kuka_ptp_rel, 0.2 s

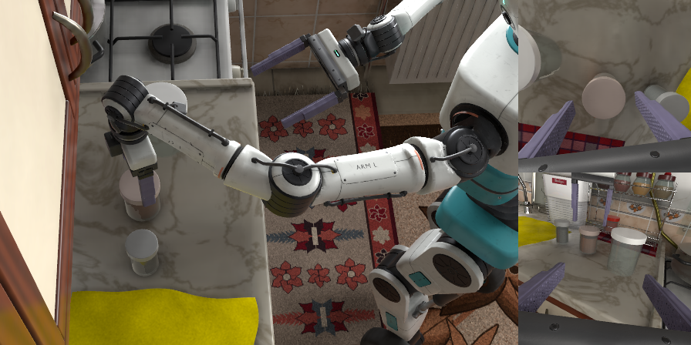R joints 63 7 -82 103 -161 35 -133, 433 267 1041, 38 89 -26, 92 -39 1, 128. L joints 112 61 -107 50 97 -99 -128, 493 584 1052, 0 0 -100, -90 43 0, 98. Torso joints 381. Camera -156 1067 2478, 30 -39 -87, -75 -66 4

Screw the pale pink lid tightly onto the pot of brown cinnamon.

R: PTP_REL {A1 -0.02, A2 -0.02, A3 0.01, A4 0.09, A5 -0.07, A6 0.10, A7 0.02}
L: PTP_REL {A1 4.53, A2 2.05, A3 1.47, A4 5.11, A5 -1.52, A6 -4.92, A7 3.11}
